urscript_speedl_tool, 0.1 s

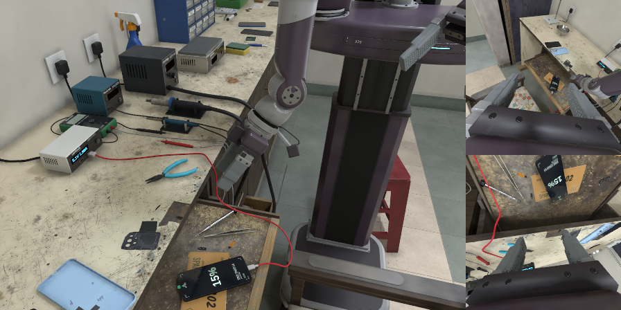R -22 473 593, -57 81 -18, 6 -17 -98, 70. L 297 197 482, -73 55 -40, -52 -6 85, 94. Camera 1437, 0 58 82, 100 1 0

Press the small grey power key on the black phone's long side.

speedl(in_tool([0.137, 0.101, 0.070, 0.01, 0.09, -0.73]), a=5) # right
rq_move(19) # right
speedl(in_tool([-0.001, -0.012, -0.006, 0.00, 0.00, 0.00]), a=5) # left
rq_move(0) # left
